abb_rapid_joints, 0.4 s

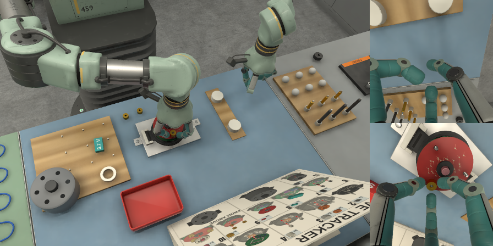R joints 99 0 -98 72 -111 102 121, 522 71 68, 0 0 -100, -15 99 0, 23, tips 0 -20 147, 17 10 146, -17 10 147. L joints 98 63 -94 107 -123 113 -153, 458 358 79, 0 0 -100, -94 -34 -1, 9, tips 0 0 147, 16 -10 108, -16 -10 109. Torso joints 252. Base. Camera 845 -93 721, -44 27 -86, 40 91 8
T_ROB_R: MoveAbsJ [98.5,-0.4,-98.4,72.3,-111.3,102.0,121.5], vmax, fine, tool0;
T_ROB_R: g_MoveTo 23.4;
T_ROB_R: Set_thumb [0.0,-19.7,146.5];
T_ROB_R: Set_index [16.8,9.7,146.1];
T_ROB_R: Set_middle [-17.5,9.9,146.6];
T_ROB_L: MoveAbsJ [98.5,62.6,-93.7,106.9,-122.8,112.9,-152.6], vmax, fine, tool0;
T_ROB_L: g_MoveTo 9.4;
T_ROB_L: Set_thumb [0.0,-0.2,146.8];
T_ROB_L: Set_index [16.4,-9.7,108.4];
T_ROB_L: Set_middle [-16.3,-9.6,108.5];
Set_torso [252.5];
Set_base [0.0,0.0,0.0];

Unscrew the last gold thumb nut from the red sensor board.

T_ROB_R: MoveAbsJ [96.3,-0.1,-96.2,72.7,-114.8,103.6,152.3], vmax, fine, tool0;
T_ROB_R: g_MoveTo 23.6;
T_ROB_R: Set_thumb [0.0,-19.0,146.5];
T_ROB_R: Set_index [16.1,10.0,146.1];
T_ROB_R: Set_middle [-17.6,9.9,146.6];
T_ROB_L: g_MoveTo 9.5;
T_ROB_L: Set_thumb [0.0,-0.6,146.8];
T_ROB_L: Set_index [16.5,-9.8,108.7];
T_ROB_L: Set_middle [-16.5,-9.8,109.3];
Set_base [0.1,-0.1,0.0];
